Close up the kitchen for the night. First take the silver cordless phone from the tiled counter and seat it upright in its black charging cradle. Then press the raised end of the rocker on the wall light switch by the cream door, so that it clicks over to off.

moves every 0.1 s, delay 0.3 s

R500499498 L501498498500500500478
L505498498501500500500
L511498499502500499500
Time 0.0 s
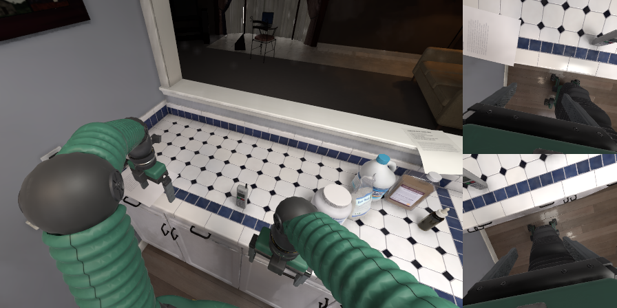C544 R531648292500600500589500453110e547545224 L440648353500600500589500454110e458548283 E528544

L517499499503500499500
R501498499 L521499499504499498500
L525500499504499498500
L527500499504500498500
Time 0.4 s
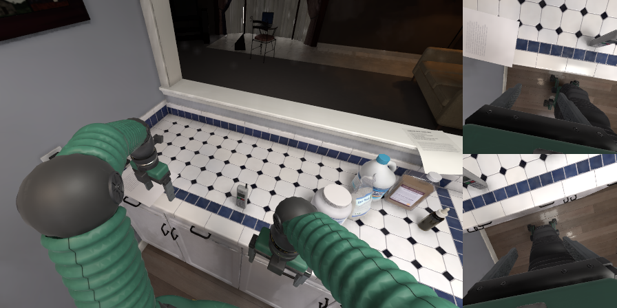C544 R531648292500600500589500453110e547545224 L443648353501600501589500454088e458548282 E528544

L529500500505500497500
L531499502505500497500
L533499503506499497500
L534501503506499497500
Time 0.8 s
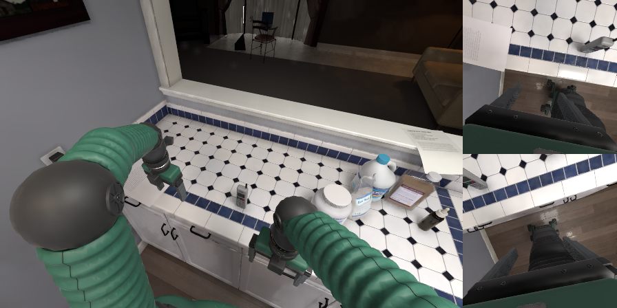C544 R531648292500600500589500453110e547545224 L453649354504600507589500454088e460547279 E528544

L534502505506500497500
L534502507506500497500
L534503507506500497500
L534502506506499497500
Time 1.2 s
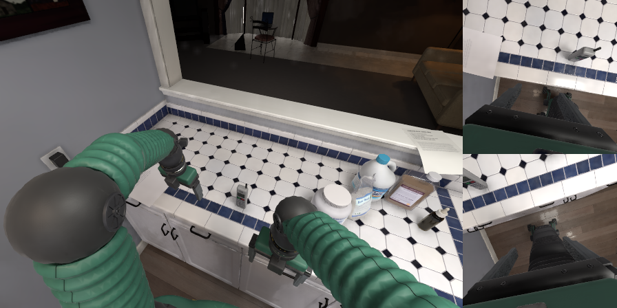C544 R531648292500600500589500453110e547545224 L467650356508598516589500455088e462546275 E528544

L533502506506499497500
L533502506506500497500
L532503506506500497500
L530504506505500497500
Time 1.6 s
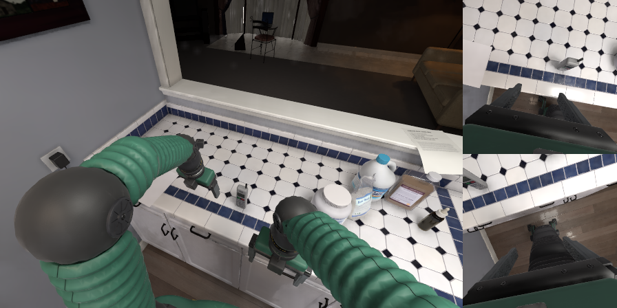C544 R531648292500600500589500453110e547545224 L482651359511596524590500456088e464546275 E528544

L528507507505500497500
L526511508505500497500
L524513508505500497500
L522514508504500498500
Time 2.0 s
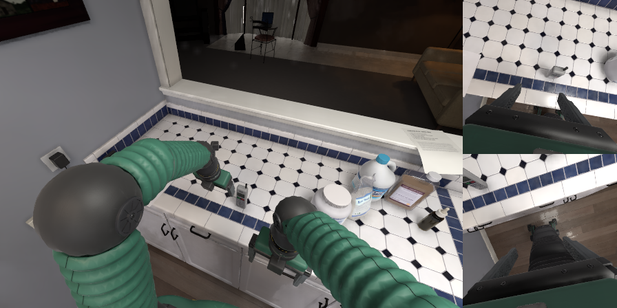C544 R530648292500600500589500453110e547545224 L494654362515594531590500456088e467546277 E528544

L519513508504500498500
L517511508504500498500
L515509507504500499500
L512508505503499499500
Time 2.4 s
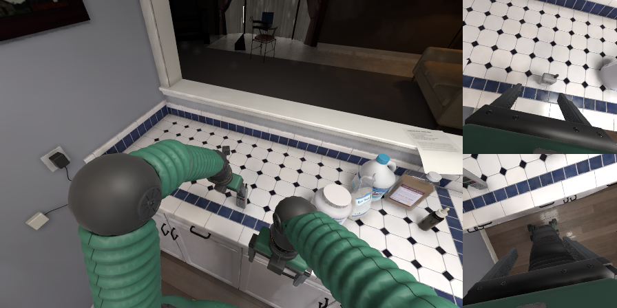C544 R530648292500600500589500453110e547545224 L505660366518591537590500457088e470548283 E528544

L509505502
hold
hold
R500499498
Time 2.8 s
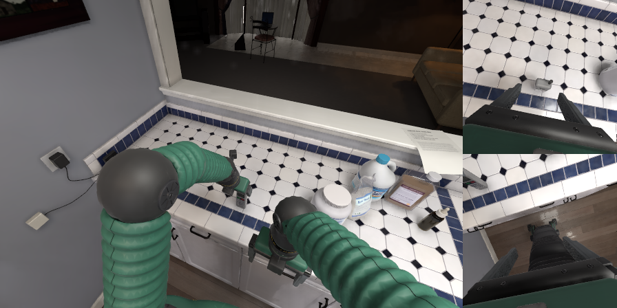C544 R530648292500600500589500454110e547545224 L510665369519589541590500457088e474551288 E528544

L500498499
hold
L501500499
L502503501
L503506503
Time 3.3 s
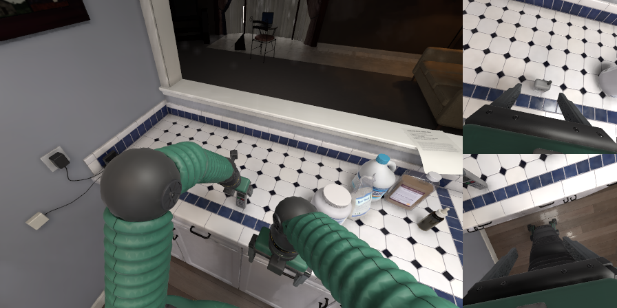C544 R530648292500600500589500454110e547545224 L511665370519589541590500457088e475551289 E528544

L504509505
L505512505
L506515506
L506517506
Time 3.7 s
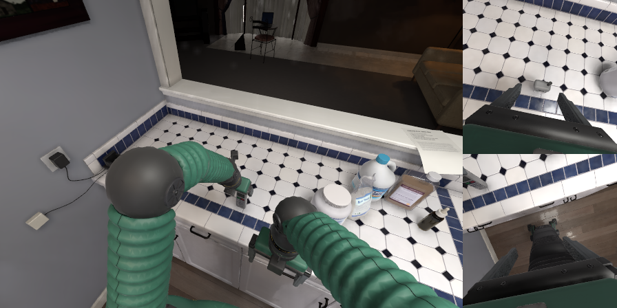C544 R530648292500600500589500453110e547545224 L511667371519589541590500457088e475552290 E528544

L505516506501501499500
L504514506
L503513506
L504513506
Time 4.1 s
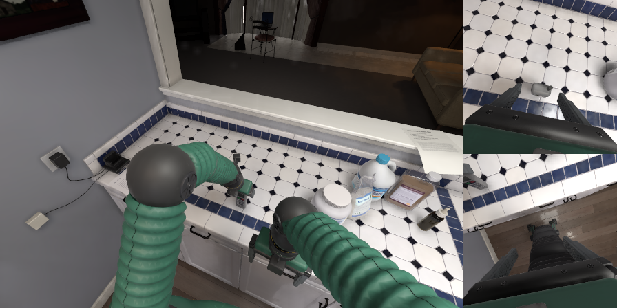C544 R530648292500600500589500453110e547545224 L514674374519589541590500457088e479556296 E528544

L504511504
L503508502
hold
hold
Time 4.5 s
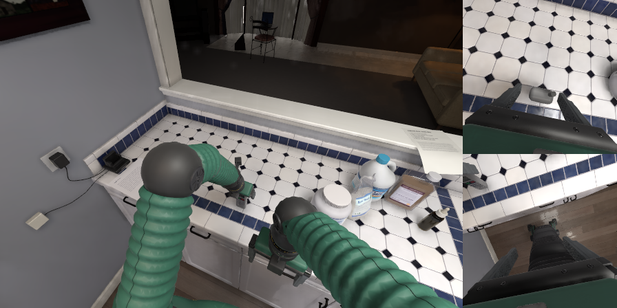C544 R530648292500600500589500454110e547545224 L515681377520589541590500456088e480560302 E528544

hold
hold
hold
hold
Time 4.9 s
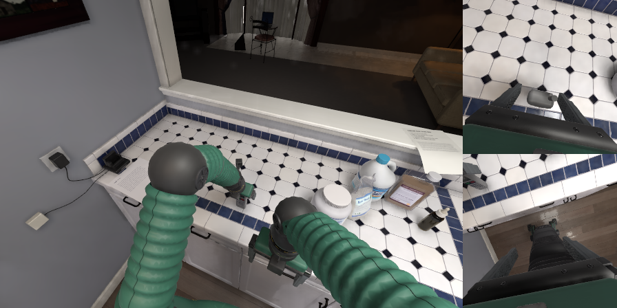C544 R530648292500600500589500454110e547545224 L516683378520589541590500456088e481562304 E528544

hold
L501497498
hold
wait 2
L500498499500500500460
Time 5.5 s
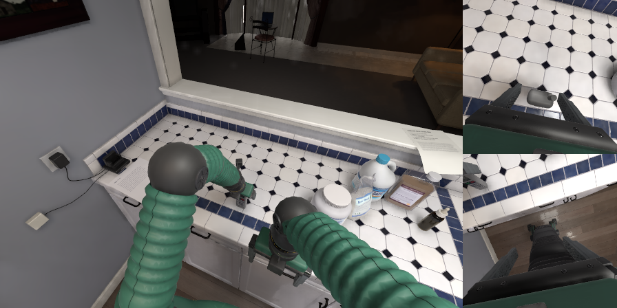C544 R530648292500600500589500453110e547545224 L516683378520589541590500456088e481562304 E528544

L500498499500500500460
L500498499500500500460
L500498498500500500460
L500498498500500500460
L501499499500500500460
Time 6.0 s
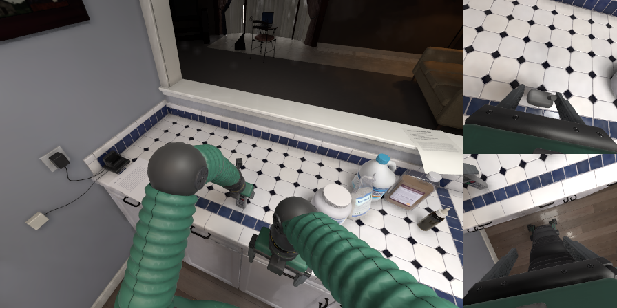C544 R530648292500600500589500453110e547545224 L516683378520589541590500456066e481562303 E528544

L501499499500500500490
L500499499500500500490
L500499499500500500490
hold
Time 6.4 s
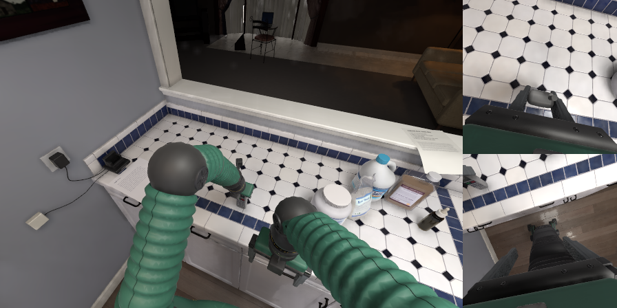C544 R530648292500600500589500453110e547545224 L516683378520589541590500456047e481562304 E528544

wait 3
E503500
E520501
E549502
E583503
E610504
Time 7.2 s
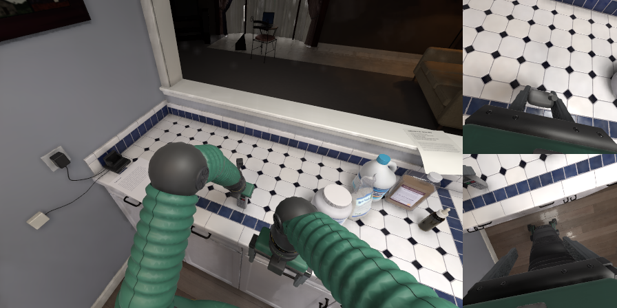C544 R531648292500600500588500453110e547545224 L517683378520589541590500456047e482562304 E528544

E625504
E624504
E608504
E579503
